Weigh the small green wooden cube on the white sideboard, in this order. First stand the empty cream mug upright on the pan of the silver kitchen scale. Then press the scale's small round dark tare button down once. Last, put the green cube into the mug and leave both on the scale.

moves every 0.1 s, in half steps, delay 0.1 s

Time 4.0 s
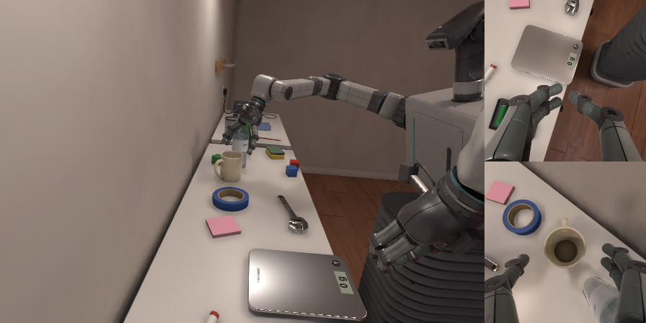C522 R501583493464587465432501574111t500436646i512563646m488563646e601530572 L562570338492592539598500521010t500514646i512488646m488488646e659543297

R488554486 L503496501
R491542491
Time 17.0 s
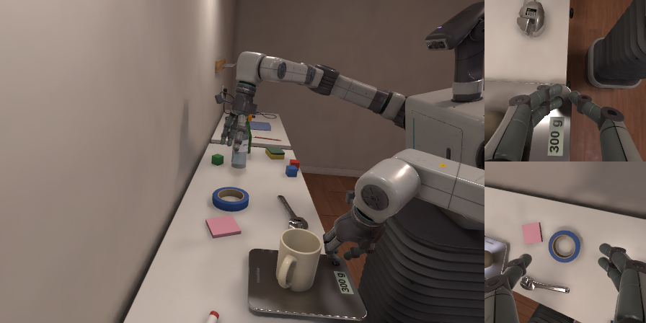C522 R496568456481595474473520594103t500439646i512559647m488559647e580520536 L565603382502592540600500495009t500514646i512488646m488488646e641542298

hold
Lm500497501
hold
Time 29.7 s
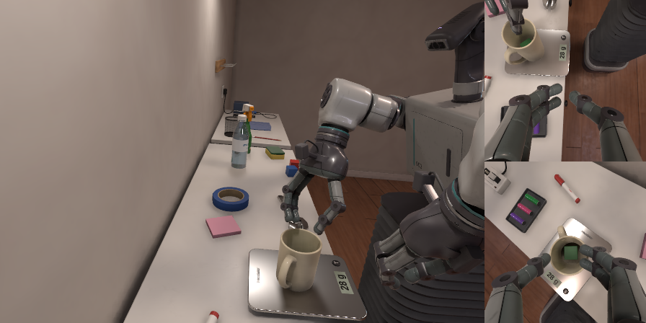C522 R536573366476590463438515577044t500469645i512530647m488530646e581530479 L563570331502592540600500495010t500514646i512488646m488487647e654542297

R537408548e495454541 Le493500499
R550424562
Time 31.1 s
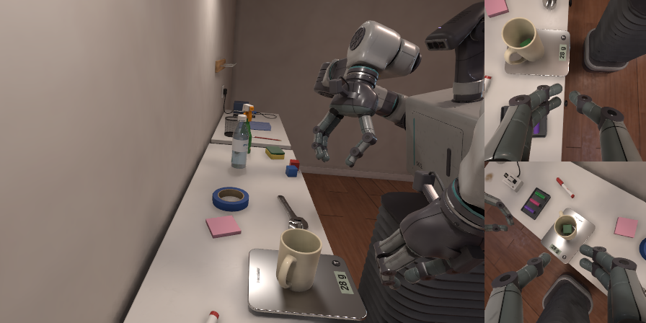C522 R551547384476590463438515577044t500469645i512530647m488530646e578518499 L563570331502592540600500495010t500514646i512488646m488487647e654542297

hold
hold
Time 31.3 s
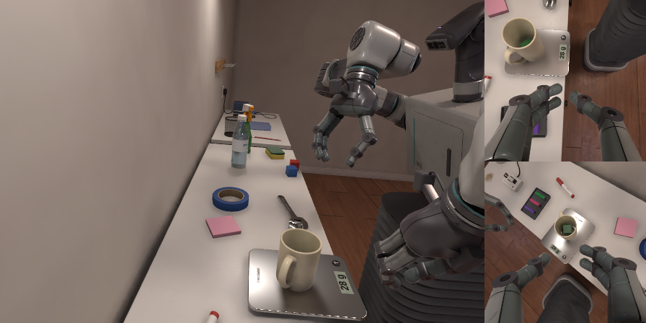C522 R551547384476590463438515577044t500469645i512530647m488530646e578518499 L563570331502592540600500495010t500514646i512488646m488487647e654542297

hold
hold
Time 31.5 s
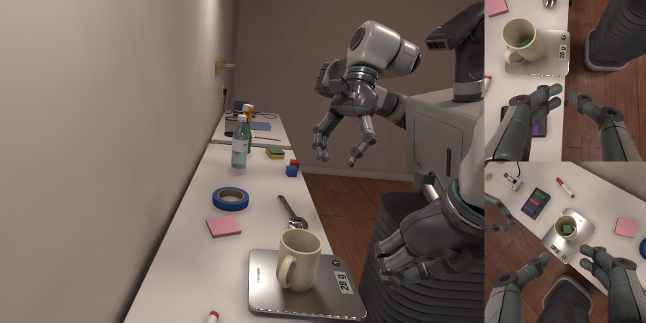C522 R551547384476590463438515577044t500469645i512530647m488530646e578518499 L563570331502592540600500495010t500514646i512488646m488487647e654542297

done
